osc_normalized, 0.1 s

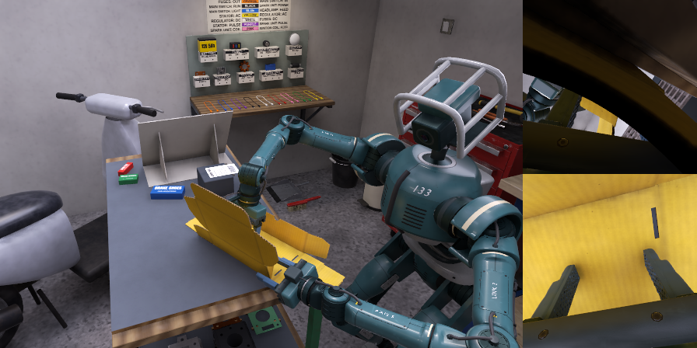R 555 -155 878, 16 9 -98, 48 -88 0, 75. L 541 19 903, 42 -90 -15, 85 44 -28, 55. Base. Camera 822 690 1596, -31 -82 -49, -94 35 1

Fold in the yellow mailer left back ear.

[0.000, 0.000, 0.000, 0.000, 0.000, 0.000, -0.37, 0.013, -0.016, 0.000, 0.000, 0.000, 0.000, -0.01, 0.000, 0.000, 0.000]
